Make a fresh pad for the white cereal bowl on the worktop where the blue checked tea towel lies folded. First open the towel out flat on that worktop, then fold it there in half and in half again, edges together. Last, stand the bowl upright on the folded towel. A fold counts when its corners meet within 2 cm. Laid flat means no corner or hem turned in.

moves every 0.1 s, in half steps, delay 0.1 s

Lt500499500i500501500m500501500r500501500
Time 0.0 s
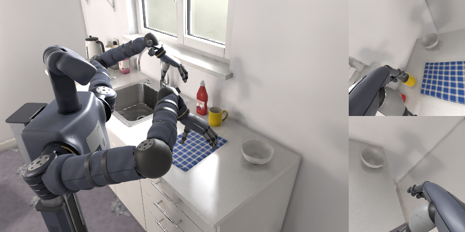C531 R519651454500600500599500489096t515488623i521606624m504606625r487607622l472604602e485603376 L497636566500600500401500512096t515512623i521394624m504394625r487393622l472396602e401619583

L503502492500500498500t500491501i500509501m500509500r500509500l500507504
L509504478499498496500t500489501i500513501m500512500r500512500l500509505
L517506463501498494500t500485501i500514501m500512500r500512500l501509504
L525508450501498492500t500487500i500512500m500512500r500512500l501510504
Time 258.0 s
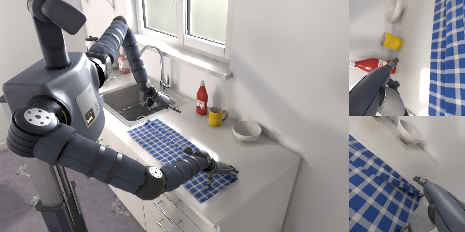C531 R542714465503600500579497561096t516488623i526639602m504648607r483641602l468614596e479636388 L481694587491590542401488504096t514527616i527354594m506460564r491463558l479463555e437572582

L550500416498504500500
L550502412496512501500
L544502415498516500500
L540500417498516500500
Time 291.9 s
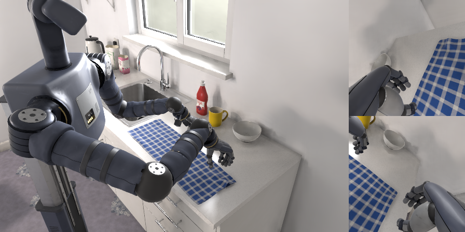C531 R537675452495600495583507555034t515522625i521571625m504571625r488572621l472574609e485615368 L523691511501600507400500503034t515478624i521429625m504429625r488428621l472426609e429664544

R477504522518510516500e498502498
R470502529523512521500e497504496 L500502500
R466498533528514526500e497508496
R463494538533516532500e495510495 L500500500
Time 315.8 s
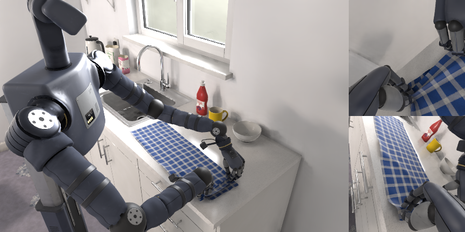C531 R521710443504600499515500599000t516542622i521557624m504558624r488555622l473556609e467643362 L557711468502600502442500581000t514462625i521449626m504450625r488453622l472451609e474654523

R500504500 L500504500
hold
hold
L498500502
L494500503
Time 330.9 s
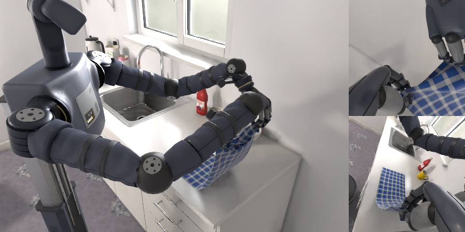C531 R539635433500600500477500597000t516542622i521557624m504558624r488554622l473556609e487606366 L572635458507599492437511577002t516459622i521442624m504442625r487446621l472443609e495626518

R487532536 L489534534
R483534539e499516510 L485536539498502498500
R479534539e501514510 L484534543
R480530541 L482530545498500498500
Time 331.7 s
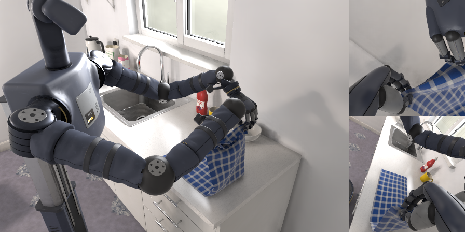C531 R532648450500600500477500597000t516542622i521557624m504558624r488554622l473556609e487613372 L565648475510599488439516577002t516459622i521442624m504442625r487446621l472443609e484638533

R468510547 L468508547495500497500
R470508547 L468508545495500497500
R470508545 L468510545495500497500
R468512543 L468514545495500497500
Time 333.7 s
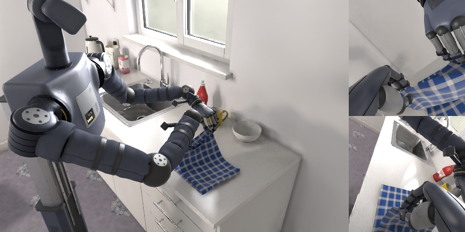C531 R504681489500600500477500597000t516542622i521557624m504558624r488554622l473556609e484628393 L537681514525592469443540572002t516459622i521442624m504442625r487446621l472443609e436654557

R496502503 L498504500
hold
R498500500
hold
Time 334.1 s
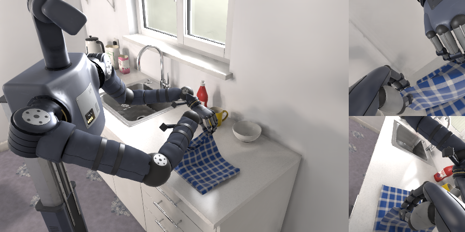C531 R503682490500600500477500597000t516542622i521557624m504558624r488554622l473556609e484629394 L537682515525591468443541571002t516459622i521442624m504442625r487446621l472443609e435655557

L498500500
R497504505 L497506505
R493510507 L495510509500500498500
R490520512 L492518513498500498500
R486528514 L486526518496500499500
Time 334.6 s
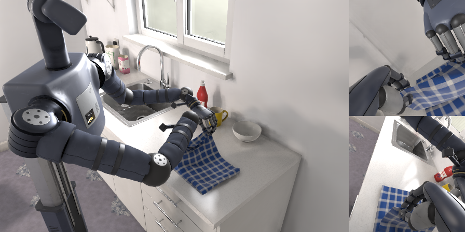C531 R502683491500600500477500597000t516542622i521557624m504558624r488554622l473556609e483629395 L536684516526591468443541571002t516459622i521442624m504442625r487446621l472443609e434655557

R482532517 L483530521495500497500
R484532518 L483532521495500497500
R483532519 L483534523497500496500
R483536519 L483536523497500496500
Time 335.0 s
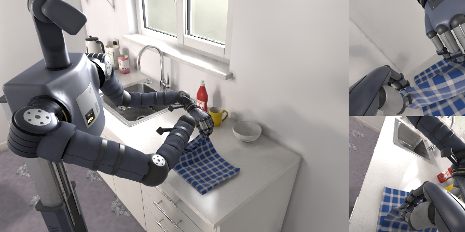C531 R499690495500600500477500597000t516542622i521557624m504558624r488554622l473556609e481633398 L533690520528589465444545570002t516459622i521442624m504442625r487446621l472443609e430657555

R483538519 L483536523495500497500
R485538520 L483538521
R485536520 L485536520498500498500
R484536518 L486536518
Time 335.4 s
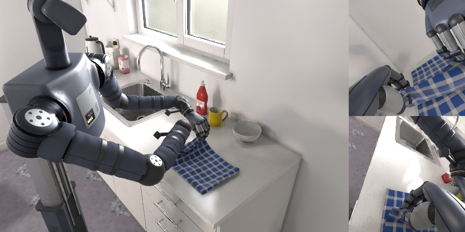C531 R495698499500600500477500597000t516542622i521557624m504558624r488554622l473556609e478637403 L529698525530588463445548569002t516459622i521442624m504442625r487446621l472443609e427659553

R486532514 L488532516498500498500
R488524514 L490524512
R491518509 L493518507
R495512505 L496512503
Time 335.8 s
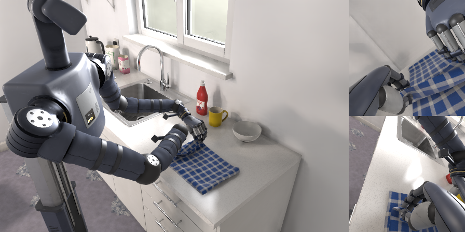C531 R492705503500600500477500597000t516542622i521557624m504558624r488554622l473556609e475640407 L526705529531587461446550568002t516459622i521442624m504442625r487446621l472443609e426661551

hold
hold
L500500500
hold
hold
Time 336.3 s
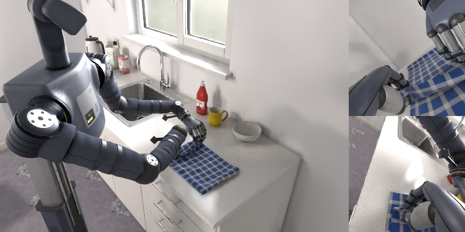C531 R492707503500600500477500597000t516542622i521557624m504558624r488554622l473556609e474641408 L526707529531587461446550568002t516459622i521442624m504442625r487446621l472443609e426661550

R498500498 L500502502
R497502494 L498504502
R497504492 L498506500
R497504492 L496508501
R497504492 L496506501
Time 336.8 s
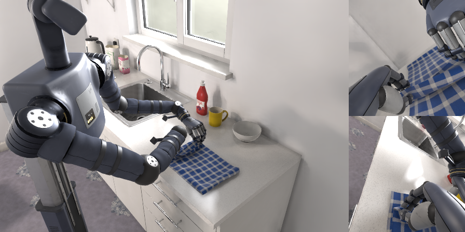C531 R491707503500600500477500597000t516542622i521557624m504558624r488554622l473556609e474641407 L526708529531587461446550568002t516459622i521442624m504442625r487446621l472443609e426661550

L498504502
R500502498
Rm501499500
L500500500
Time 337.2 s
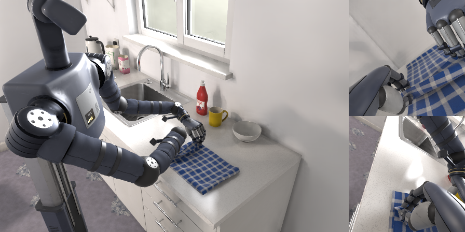C531 R491708502500600500477500597000t516542622i521557624m504558624r488554622l473556609e474642406 L525709530531587461446550568002t516459622i521442624m504442625r487446621l472443609e426661550

hold
Lr500499500
L502498500502500502500t500504501i500496501m500495501r500492501l499493501
L502496500507500505500t499520502i500484501m500483501r500484501l498485502
L504494497511500508500t499530502i500479501m500478500r500474500l500475500
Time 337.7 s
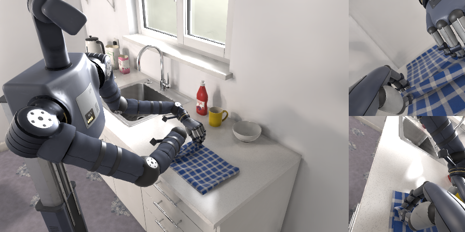C531 R491708502500600500477500597000t516542622i521557624m505558624r488554622l473556609e474642406 L525709530530587462446549568003t516459622i521441624m504441625r487444622l472442610e426661550

L503494495514500512500t499527501i500479500m501483500l501480499
L501494496516500512500t500516500m500488500r500487499l501486498e506478525
L499494496514500510500m500494500r500494500l501493499e505480523
L499496496509500507500
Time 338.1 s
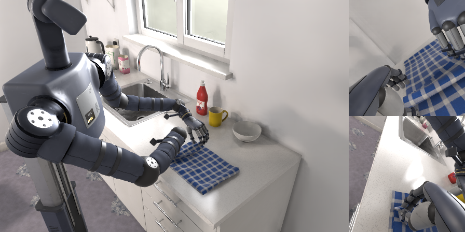C531 R491708502500600500477500597000t516542622i521557624m505558624r488554622l473556609e474642406 L526708529523593471442537573055t515488624i521418625m504420625r487419622l472417610e427658554

L500496498507500505500r500498500
hold
hold
hold
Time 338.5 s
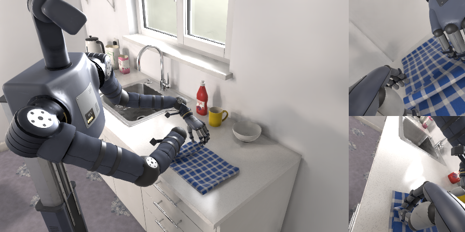C531 R491708502500600500477500597000t516542622i521557624m505558624r488554622l473556609e474642406 L526707529519595476441531575059t515491624i521416625m504416625r487416622l472414609e427656557

hold
L497500496502500502500
L497502494509500507500
L495502493514500510500
L493502493518500514500
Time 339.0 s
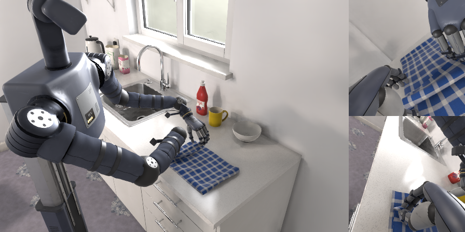C531 R491708502500600500477500597000t516542622i521557624m505558624r488554622l473556609e474642406 L525707529517596479440527575059t515491624i521416625m504416625r487416622l472414609e428655557

L489504496520500515500
L488504500520500515500
L486504502514500512500
L485504506509500507500
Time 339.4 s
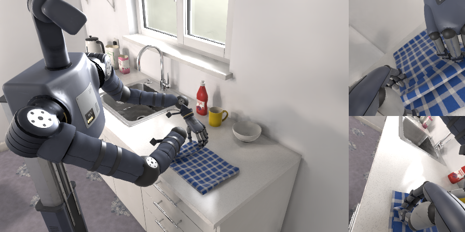C531 R491708502500600500477500597000t516542622i521557624m505558624r488554622l473556609e474642406 L523709528506600493438509578059t515491624i521416625m504416625r487416622l472414609e430652561

L485504508505500503500
L487500510
L488494514
L490492514
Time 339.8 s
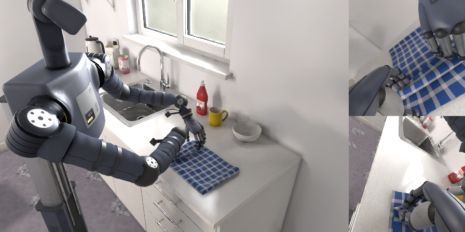C531 R491708502500600500477500597000t516542622i521557624m505558624r488554622l473556609e474642406 L519709530502600497438504578059t515491624i521416625m504416625r487416622l472414609e428650563

L490494514
L490494514
L488494514
L488496514
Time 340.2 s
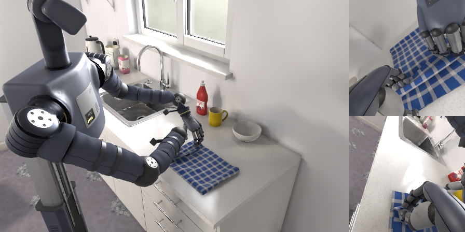C531 R491708502500600500477500597000t516542622i521557624m505558624r488554622l473556609e474642406 L517708534503600497438504578059t515491624i521416625m504416625r487416622l472414609e426648565

L490498516
L490500516
L490502514
L490504514
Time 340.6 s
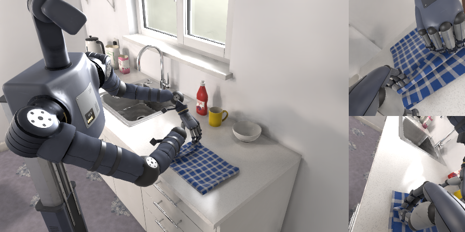C531 R491708502500600500477500597000t516542622i521557624m505558624r488554622l473556609e474642406 L515707537503600497438504578059t515491624i521416625m504416625r487416622l472414609e424647566

L492504511
L491502509
L493502507
hold
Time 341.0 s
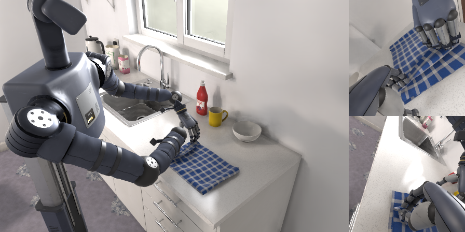C531 R491708502500600500477500597000t516542622i521557624m505558624r488554622l473556609e474642406 L513708540503600497438504578059t515491624i521416625m504416625r487416622l472414609e422646567

hold
L500500500
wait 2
L500496500
L500490498
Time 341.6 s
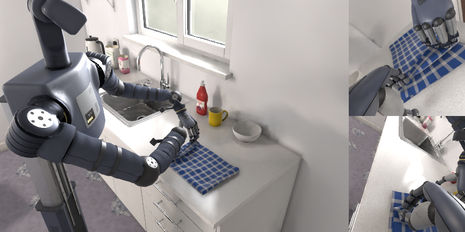C531 R491708502500600500477500597000t516542622i521557624m505558624r488554622l473556609e474642406 L512708540503600497438504578059t515491624i521416625m504416625r487416622l472414609e421646567

L501482494
L501476490
L503480481
L504488471
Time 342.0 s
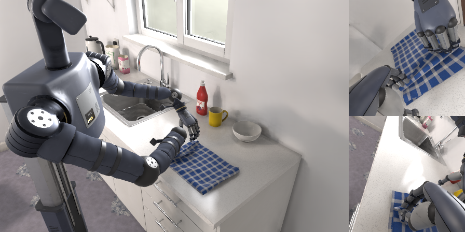C531 R491708502500600500477500597000t516542622i521557624m505558624r488554622l473556609e474642406 L513704539503600497438504578059t515491624i521416625m504416625r487416622l472414609e421645568

L505494467
L505498467
L505502467
L507504467
